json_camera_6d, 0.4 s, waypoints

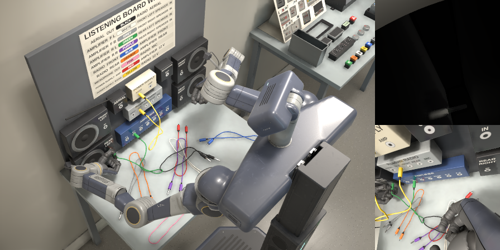R 41 -80 1705, -32 93 -19, -56 -2 83, 13, tips 18 27 106, 17 66 108, 7 43 74, -10 40 66, -21 39 60. L -304 114 1766, 44 -72 54, -16 -65 -74, 1, tips 14 -36 105, 18 -56 108, 7 -46 62, -10 -43 55, -22 -42 51. Base. Camera 1571, 2 -62 -79
{"right": {"position": [0.041, -0.080, 1.705], "rotation": [-0.764, -0.367, -0.531, -0.563, -0.023, 0.826], "gripper": 0.013, "thumb": [0.018, 0.027, 0.106], "index": [0.017, 0.066, 0.108], "middle": [0.007, 0.043, 0.074], "ring": [-0.010, 0.040, 0.066], "little": [-0.021, 0.039, 0.060]}, "left": {"position": [-0.304, 0.114, 1.766], "rotation": [-0.882, -0.238, 0.407, -0.165, -0.654, -0.738], "gripper": 0.001, "thumb": [0.014, -0.036, 0.105], "index": [0.018, -0.056, 0.108], "middle": [0.007, -0.046, 0.062], "ring": [-0.010, -0.043, 0.055], "little": [-0.022, -0.042, 0.051]}, "base": [0.000, 0.000, 0.000]}

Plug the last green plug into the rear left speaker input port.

{"right": {"position": [0.040, -0.080, 1.706], "rotation": [-0.764, -0.367, -0.530, -0.563, -0.022, 0.826], "gripper": 0.012, "thumb": [0.018, 0.027, 0.106], "index": [0.017, 0.066, 0.108], "middle": [0.007, 0.044, 0.074], "ring": [-0.010, 0.040, 0.065], "little": [-0.021, 0.040, 0.058]}, "left": {"position": [-0.303, 0.116, 1.765], "rotation": [-0.884, -0.238, 0.401, -0.161, -0.652, -0.741], "gripper": 0.000, "thumb": [0.019, -0.051, 0.096], "index": [0.023, -0.040, 0.097], "middle": [0.007, -0.046, 0.062], "ring": [-0.011, -0.044, 0.055], "little": [-0.021, -0.041, 0.051]}, "base": [0.000, 0.000, 0.000]}
